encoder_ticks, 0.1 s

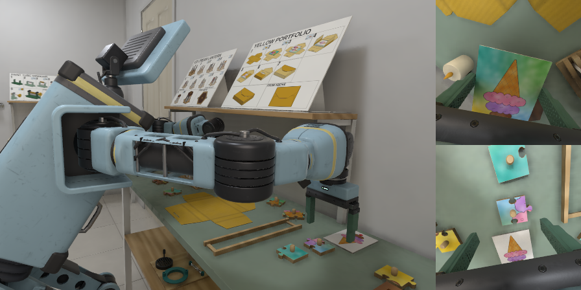R joints 124 66 -88 81 -91 88 15, 561 -492 61, 7 0 -100, 0 100 0, 102. L joints 118 17 -81 88 70 -92 -75, 593 47 62, 26 0 -97, -57 81 -15, 104. Torso joints 305. Base. Camera -9 -869 355, 52 84 -15, 85 -53 3
3455,2799,1042,2972,1012,3049,2220,102,3387,2247,1126,3050,2844,1007,1193,104,305,0,0,2048

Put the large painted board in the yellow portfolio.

3450,2747,1043,2888,1010,3055,2188,102,3375,2170,1141,3037,2828,969,1410,95,305,0,0,2048
